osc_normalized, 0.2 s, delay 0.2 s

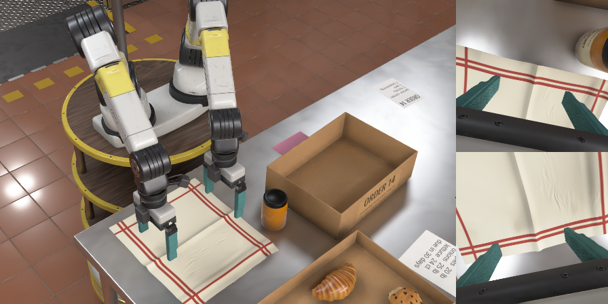R 561 -370 69, 1 0 -100, 100 0 1, 110. L 559 -149 68, 0 0 -100, 100 0 0, 110. Camera 1465 -942 1281, -57 50 -65, 65 76 1

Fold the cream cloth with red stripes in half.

[0.001, -0.004, -0.060, 0.000, 0.000, 0.000, -0.27, 0.002, 0.000, -0.058, 0.000, 0.000, 0.000, -0.27]
